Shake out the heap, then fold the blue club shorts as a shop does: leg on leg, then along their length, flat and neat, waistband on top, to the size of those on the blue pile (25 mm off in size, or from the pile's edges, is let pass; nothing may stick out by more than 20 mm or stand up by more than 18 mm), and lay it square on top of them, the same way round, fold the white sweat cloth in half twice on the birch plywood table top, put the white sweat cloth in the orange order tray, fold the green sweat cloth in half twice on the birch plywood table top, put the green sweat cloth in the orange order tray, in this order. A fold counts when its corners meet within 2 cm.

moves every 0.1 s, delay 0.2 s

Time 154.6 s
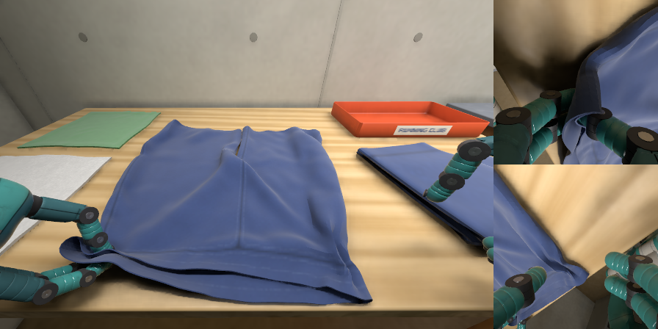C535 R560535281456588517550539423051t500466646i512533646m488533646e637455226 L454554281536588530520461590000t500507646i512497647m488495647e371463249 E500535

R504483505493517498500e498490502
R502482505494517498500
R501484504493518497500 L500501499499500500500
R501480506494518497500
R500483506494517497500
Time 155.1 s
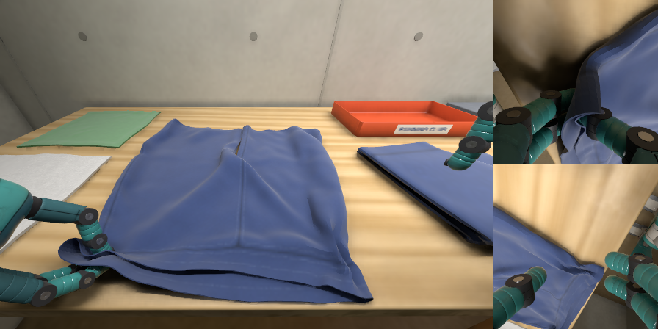C535 R562525284467593518523527406051t500466646i512533646m488533646e636450227 L454553281536588530520461590000t500507646i512497647m488495647e371462249 E500535

R499483507494517497500
R498482508495518498500
R498482508495518498500
R497481508495518498500
R496481509495518498500
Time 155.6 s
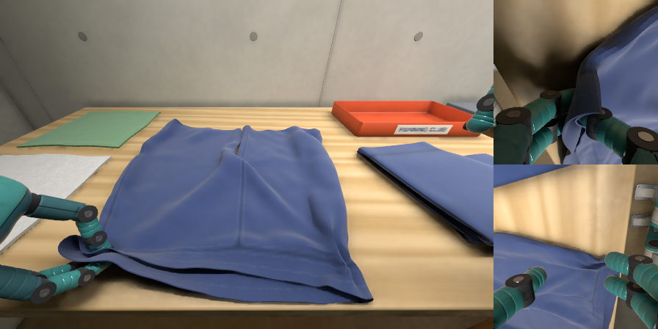C535 R561516287477596518491516402051t500466646i512533646m488533646e635450233 L454553281536588530520462590000t500507646i512497647m488495647e371462249 E500535

R495481510495518498500e492497518
R495481511495518498500e490495519
R494481512495518498500
R493483512495518498500 L499502499
R492481513495518498500
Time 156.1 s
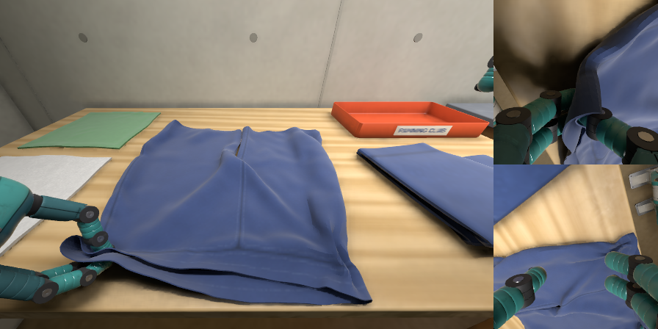C535 R559506293486598515458508409051t500466646i512533646m488533646e630449243 L454554281536588530520462590000t500507646i512497647m488495647e371463249 E500535

R491480514495518498500
R491480514495518498500
R490480515496518498500
R490481515496518498500
R489480515495518498500
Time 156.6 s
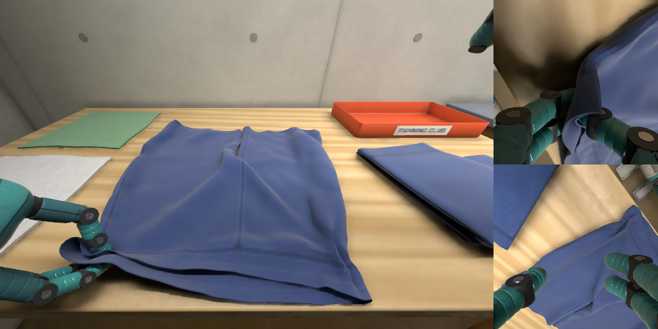C535 R554494301494599509428502431051t500466646i512533646m488533646e621447256 L454554281536588530520462590000t500507646i512497647m488495647e371463249 E500535

R488480515495518498500
R487481514496516498500
R489484513497514498500
R492488510497510499500
R494492507498507499500
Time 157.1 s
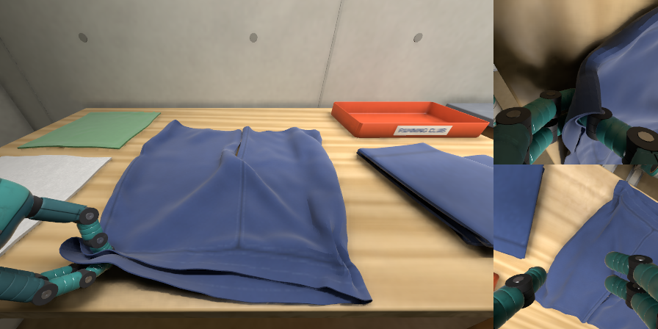C535 R549485308499600502412500453051t500466646i512533646m488533646e610442266 L454554281536588530520462590000t500507646i512497647m488495647e371463249 E500535

R497496504
R499498501500501500500
hold
R500500500
hold
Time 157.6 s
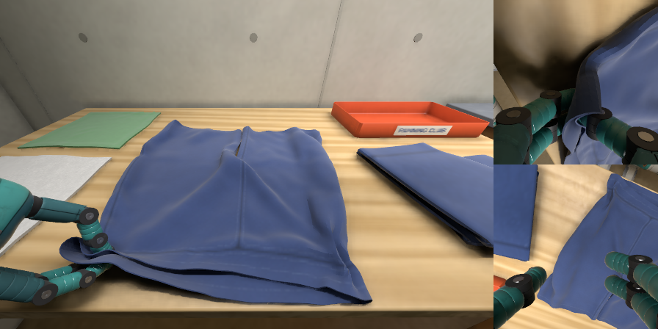C535 R547483310500600500409500459051t500466646i512533646m488533646e607441268 L454554281536588530520462590000t500507646i512497647m488495647e371463249 E500535

L501500500 B500500501
L502500500500501500500 B501500503
L503500501 B501500506
L504500502500502500500 B501500508
L506500501500502500500 B502500510
L507500501500502500500 B503500512
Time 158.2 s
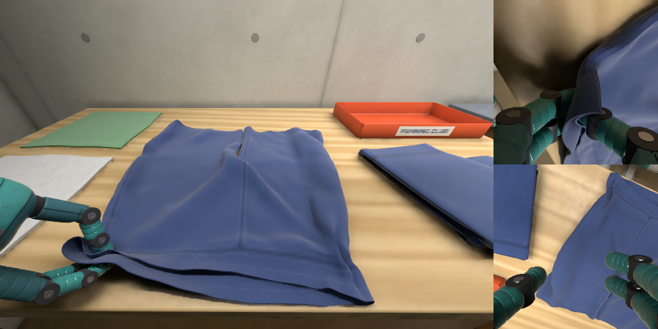C535 R546483311500600500409500458051t500466646i512533646m488533646e606441269 L454554281536588529520462590000t500507646i512497647m488495647e371463249 E500535

L508500502500503500500 B503500514
L509500503500504500500 B503500516
L510500502500504500500 B503500518
L510500502500504500500 B503500520
L511500502500504500500 B504499521
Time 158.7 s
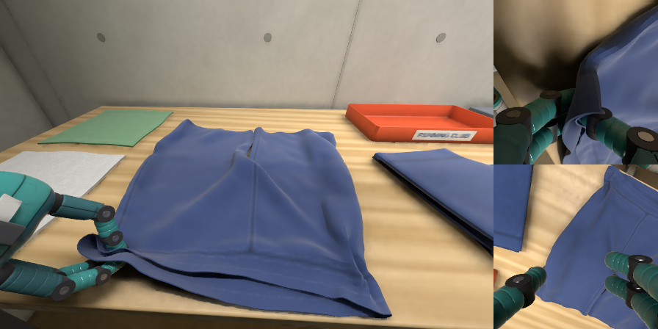C535 R546481311500600500409500458051t500466646i512533646m488533646e605440272 L458553282538588528524462589000t500507646i512497647m488495647e373462252 E500535

L512500502500504500500 B504499521
L513500502500504500500 B505500522
L513500501500505500500 B505500523
L512500501500505500500 B504500524
L513499501500504500500 B504500524
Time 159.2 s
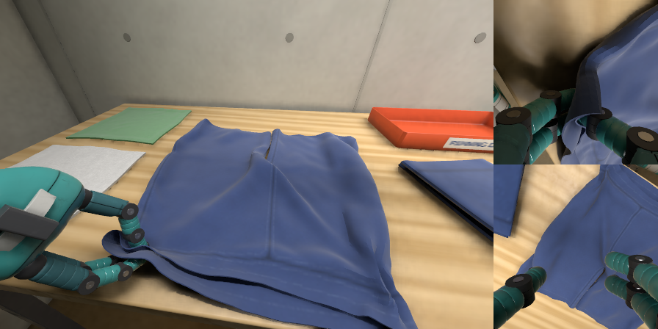C534 R542485312500600500410500456051t500466646i512533646m488533646e602444273 L461557282539588526530461587000t500507646i512497647m488495647e375468255 E500535

L513499500500504500500 B505500523
L512500501500505500500 B505500523
L513501501500505500500 B504500523
L512500500500504500500 B504500522
L512499499500504500500 B504500521
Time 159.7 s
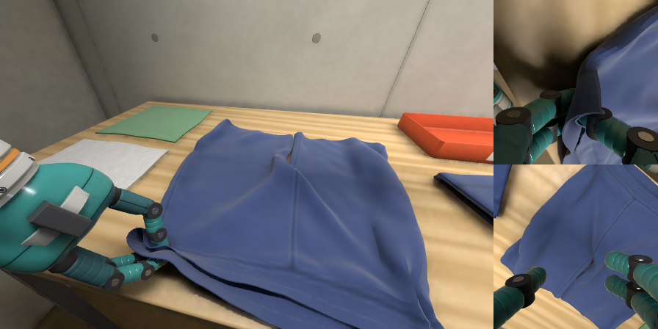C535 R548487316500600500410500457051t500466646i512533646m488533646e608445277 L474558287541588522538462584000t500507646i512497647m488495647e385469266 E500535

L511499500500504500500 B504500520
L510500500500504500500 B503499519
L509500500500503500500 B503499517
L509500499500503500500 B503500515
L507500499500503500500 B503500513
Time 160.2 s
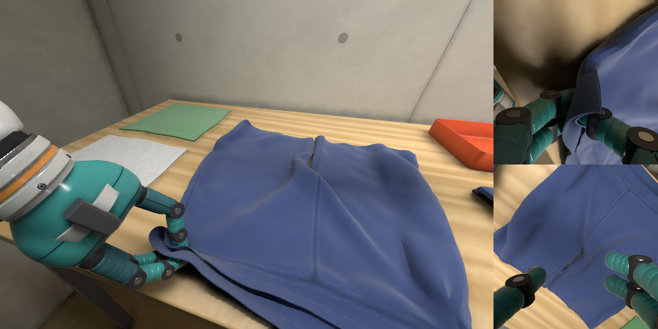C535 R545486311500600500410500457051t500466646i512533646m488533646e605445271 L477558282543588519544461581000t500507646i512497647m488495647e388469265 E500535

L505500499 B502500512
L505500499500502500500 B502500510
L504500499 B501500507
L502500500 B501500504
L501500500
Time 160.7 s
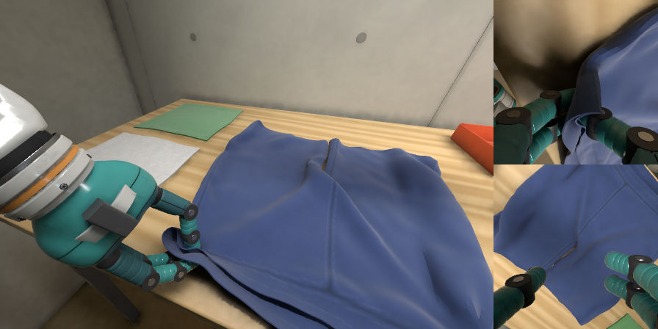C535 R545485311500600500410500457051t500466646i512533646m488533646e606443270 L481556282544588516548461579000t500507646i512497647m488495647e390468269 E500535

hold
hold
hold
E490500
E465500
E438500
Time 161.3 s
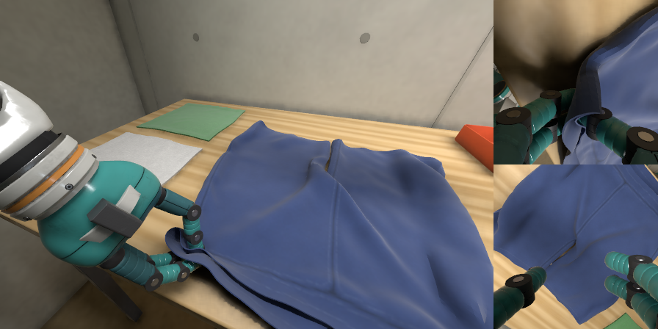C535 R546485310500600500409500458051t500466646i512533646m488533646e606443270 L482556282544588516549461578000t500507646i512497647m488495647e391468270 E500535

E422500
E429500
hold
hold
hold
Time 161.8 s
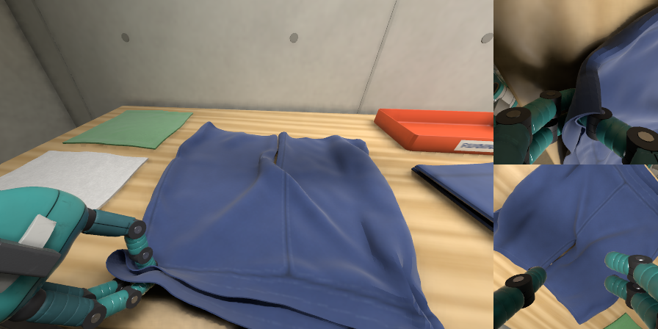C535 R524485321500600500423500437051t500466646i512533646m488533646e592443296 L469557277539588527528461588000t500507646i512497647m488495647e384468243 E481535

hold
hold
hold
hold
R506507504500503500500t500496500i500504500m500504500
R512515509500506500500
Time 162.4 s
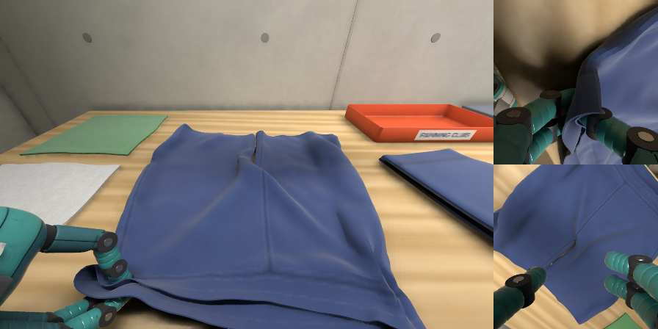C535 R518488323500600500429500430051t500465646i512533646m488533646e588446305 L467560274536588530519461590000t500507646i512497647m488495647e386471232 E479535

R519523515500508500500t500497500
R524528518500511500500
R526532521500513500500
R528535523500513500500
R529537524500514500500
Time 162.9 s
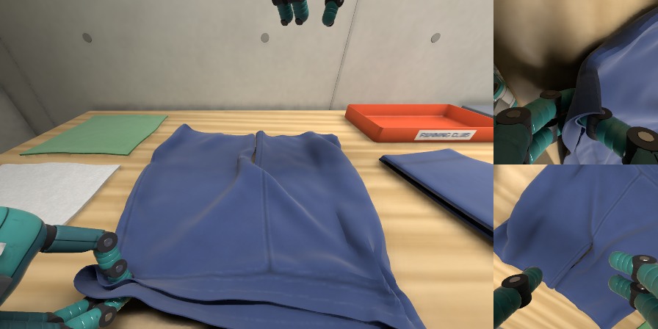C535 R528500331500600499418500443058t500462646i512537646m488537646e597452303 L467560274536588530519461590000t500507646i512497647m488495647e386471232 E479535

R528537524501514500500
R527537524501514500500
R527537525500514500500
R527537526500514500500
R527537526501514500500
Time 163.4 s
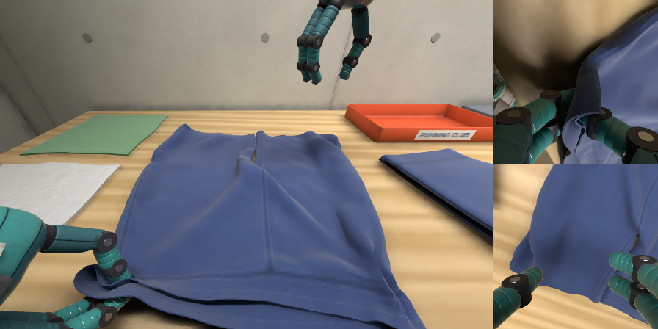C535 R543521344500600499406500466058t500462646i512537646m488537646e605460301 L467560274536588530519461590000t500507646i512497647m488495647e386471232 E479535

R526537525501514500500
R525537525500514501500
R525537526500515502500
R524537527500516503500
R522533525500514503500
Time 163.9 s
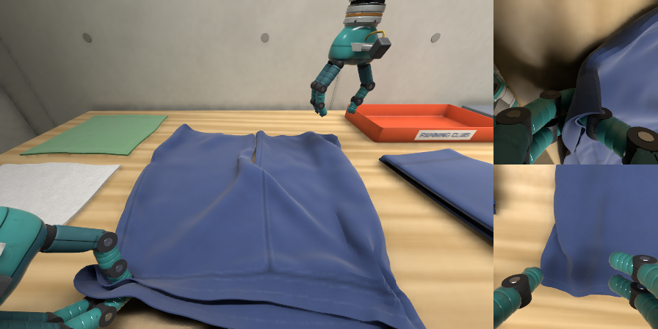C535 R558541358498600499400498493058t500462646i512537646m488537646e605470301 L467560274536588530519461590000t500507646i512497647m488495647e386471232 E479535

R518529522501512502500
R513521517501510501500
R509514511500507501500
R505507506
R502503502
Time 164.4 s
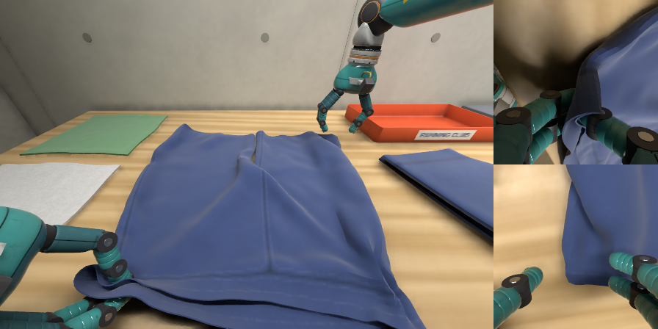C535 R567555368494600499401494514058t500462646i512537646m488537646e601478303 L467560274536588530519461590000t500507646i512497647m488495647e386471232 E479535

hold
hold
R501504501
R503508502
R504511503501500500500
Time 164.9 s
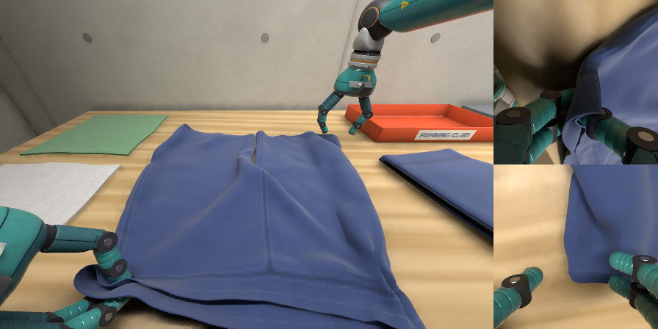C535 R568557369494600500401494514058t500462646i512537646m488537646e600479303 L467560274536588530519461590000t500507646i512497647m488495647e386471232 E479535

R505509503
R503505502
R501502500
hold
hold
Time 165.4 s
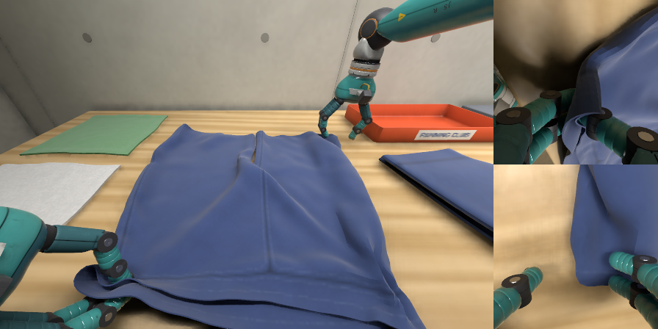C535 R569560370494600501401494514058t500462646i512537646m488537646e600481303 L467560274536588530519461590000t500507646i512497647m488495647e386471232 E479535

R500500500
R500501500
R500503500
R500504500
R500504500499501500500
R500504500
R499504500
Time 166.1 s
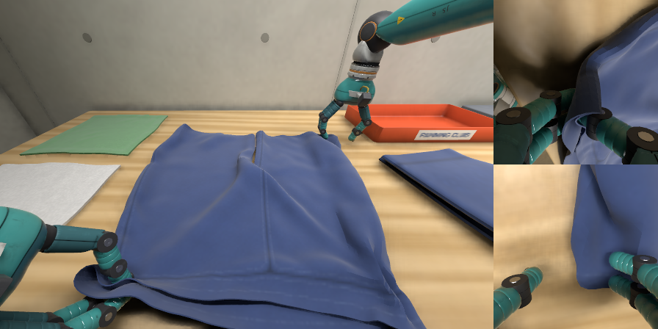C535 R569562370494600500401494515058t500462646i512537646m488537646e599482303 L467560274536588530519461590000t500507646i512497647m488495647e386471232 E479535

R500504501
R500504501
R500503500
R500503500
R501504500
